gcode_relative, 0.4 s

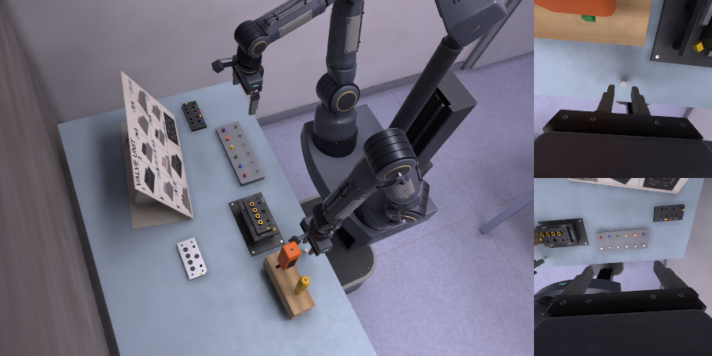R 358 -266 322, 0 0 -100, 0 -100 0, 110. L 296 160 58, 0 -1 -100, 0 -100 1, 30. Base. Camera 773 490 1349, -30 -40 -86, -90 42 12

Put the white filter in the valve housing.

T2 G91 G1 X0.9 Y-0.1 Z-12.5 A0.2 B-0.4 C-0.6 S29.9
